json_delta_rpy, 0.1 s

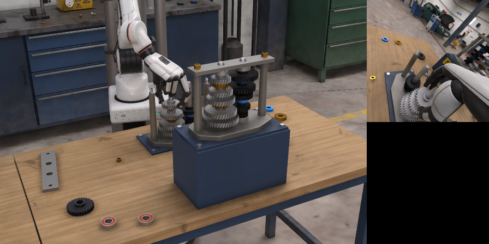R 467 131 966, 0 0 -100, 55 84 0, 59, tips 21 24 177, 34 104 178, 9 106 178, -14 61 80, -31 60 72. Base. Camera 2159 -73 1676, -90 13 -43, 16 99 -2

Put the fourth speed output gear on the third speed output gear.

{"arm": {"position": {"x": -0.1, "y": 0.2, "z": -2.4}, "grip": 0.32}}
